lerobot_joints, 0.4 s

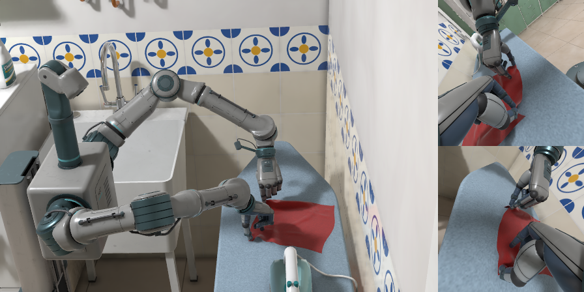R joints 116 19 57 94 90 38 -171, 555 70 895, 2 -6 -100, 61 80 -3, 22, tips 15 19 122, 15 75 123, 6 36 87, -8 32 78, -18 33 71. L joints 132 30 20 79 14 -66 -72, 578 208 920, -1 9 -100, -13 99 9, 0, tips 15 -42 121, 17 -56 121, 7 -32 70, -8 -29 64, -17 -31 57. Torso joints 757. Camera 621 -1488 2081, -9 87 -49, 100 7 -6
{"right_j1.pos": 115.5, "right_j2.pos": 18.6, "right_j3.pos": 56.6, "right_j4.pos": 93.6, "right_j5.pos": 90.4, "right_j6.pos": 37.7, "right_j7.pos": -170.9, "right_grip.pos": 24, "right_thumb_x.pos": 15.2, "right_thumb_y.pos": 18.8, "right_thumb_z.pos": 122.0, "right_index_x.pos": 15.0, "right_index_y.pos": 75.5, "right_index_z.pos": 122.8, "right_middle_x.pos": 6.0, "right_middle_y.pos": 36.1, "right_middle_z.pos": 87.0, "right_ring_x.pos": -8.3, "right_ring_y.pos": 31.7, "right_ring_z.pos": 78.0, "right_little_x.pos": -18.4, "right_little_y.pos": 32.5, "right_little_z.pos": 70.5, "left_j1.pos": 131.9, "left_j2.pos": 30.4, "left_j3.pos": 19.8, "left_j4.pos": 79.5, "left_j5.pos": 14.5, "left_j6.pos": -65.6, "left_j7.pos": -71.7, "left_grip.pos": 0, "left_thumb_x.pos": 15.3, "left_thumb_y.pos": -42.1, "left_thumb_z.pos": 120.6, "left_index_x.pos": 16.7, "left_index_y.pos": -56.1, "left_index_z.pos": 121.0, "left_middle_x.pos": 6.9, "left_middle_y.pos": -32.1, "left_middle_z.pos": 69.8, "left_ring_x.pos": -7.7, "left_ring_y.pos": -28.5, "left_ring_z.pos": 64.0, "left_little_x.pos": -17.3, "left_little_y.pos": -30.9, "left_little_z.pos": 56.5, "t1.pos": 756.9}

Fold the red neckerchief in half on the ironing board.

{"right_j1.pos": 114.8, "right_j2.pos": 18.2, "right_j3.pos": 56.4, "right_j4.pos": 93.2, "right_j5.pos": 90.0, "right_j6.pos": 37.2, "right_j7.pos": -170.6, "right_grip.pos": 24, "right_thumb_x.pos": 15.2, "right_thumb_y.pos": 18.5, "right_thumb_z.pos": 122.1, "right_index_x.pos": 15.0, "right_index_y.pos": 76.5, "right_index_z.pos": 122.7, "right_middle_x.pos": 6.0, "right_middle_y.pos": 36.0, "right_middle_z.pos": 87.1, "right_ring_x.pos": -8.3, "right_ring_y.pos": 31.6, "right_ring_z.pos": 77.6, "right_little_x.pos": -18.1, "right_little_y.pos": 32.8, "right_little_z.pos": 71.1, "left_j1.pos": 131.6, "left_j2.pos": 30.3, "left_j3.pos": 19.9, "left_j4.pos": 79.1, "left_j5.pos": 14.6, "left_j6.pos": -65.8, "left_j7.pos": -71.7, "left_grip.pos": 0, "left_thumb_x.pos": 16.6, "left_thumb_y.pos": -49.8, "left_thumb_z.pos": 117.8, "left_index_x.pos": 18.0, "left_index_y.pos": -47.9, "left_index_z.pos": 118.5, "left_middle_x.pos": 6.9, "left_middle_y.pos": -32.1, "left_middle_z.pos": 69.6, "left_ring_x.pos": -7.9, "left_ring_y.pos": -28.6, "left_ring_z.pos": 63.0, "left_little_x.pos": -16.0, "left_little_y.pos": -31.0, "left_little_z.pos": 57.7, "t1.pos": 756.8}
